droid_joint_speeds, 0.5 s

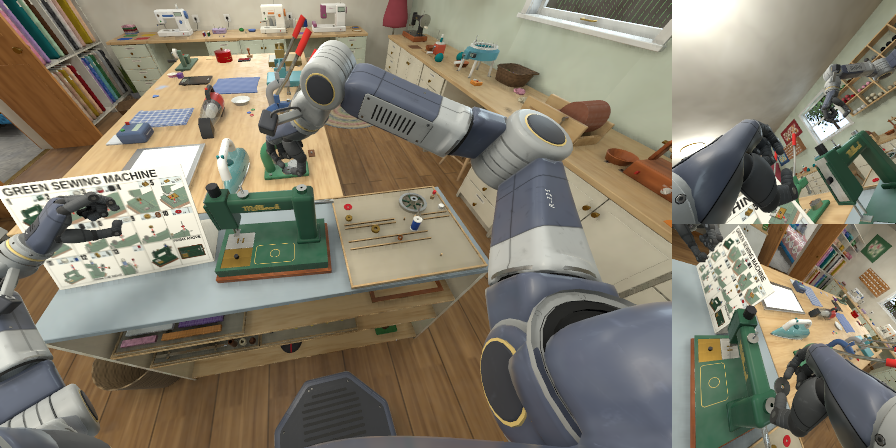R joints 23 100 -75 81 85 -71 21, 549 7 305, -1 0 -100, 76 65 -1, 12, tips 18 27 107, 18 65 108, 6 45 62, -10 42 56, -21 41 51. L joints 63 48 -30 59 126 -93 -76, 515 364 272, 46 -79 -41, -23 34 -91, 12, tips 17 -28 106, 17 -66 108, 6 -43 74, -10 -40 66, -21 -39 59. Torso joints 646. Base. Head -11 50. Camera 110 -14 623, 63 -13 -77, -20 -98 0

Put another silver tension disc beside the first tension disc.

[-0.61, -0.03, -0.17, -0.51, -0.16, 0.09, 0.10, 1.00, 0.000, 0.000, 0.000, 0.000, 0.000, 0.000, 0.000, 0.000, 0.000, 0.000, 0.000, 0.000, 0.000, 0.000, 0.000, 0.00, -0.01, 0.00, 0.00, 0.00, 0.00, -0.01, 0.88, 0.000, 0.000, 0.000, 0.000, 0.000, 0.000, 0.000, 0.000, 0.000, 0.000, 0.000, 0.000, 0.000, 0.000, 0.000, 0.004, 0.000, 0.000, 0.000, 0.00, 0.00]
